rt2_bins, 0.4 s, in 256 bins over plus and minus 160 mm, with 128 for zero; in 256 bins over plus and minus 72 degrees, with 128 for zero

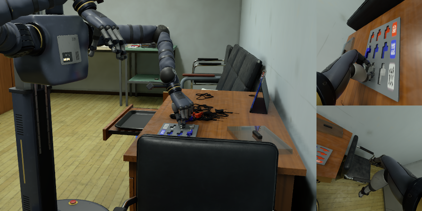R 471 -236 1116, 0 0 -100, 100 0 0, 96, tips 15 -12 123, 21 106 124, 4 106 125, -13 107 122, -28 104 102. L 535 198 788, 10 8 -99, -81 59 -3, 6, tips 15 -32 124, 16 -61 126, 6 -45 64, -10 -41 58, -22 -41 52. Base. Camera 1122 -1148 1234, -45 86 -24, 89 46 1

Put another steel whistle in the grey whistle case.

0 128 128 128 128 128 128 0 128 128 128 128 128 128 128 128 128 128 128 128 128 128 128 129 129 126 122 133 128 255 128 128 128 128 128 128 128 128 128 128 128 128 128 128 128 128 128 128
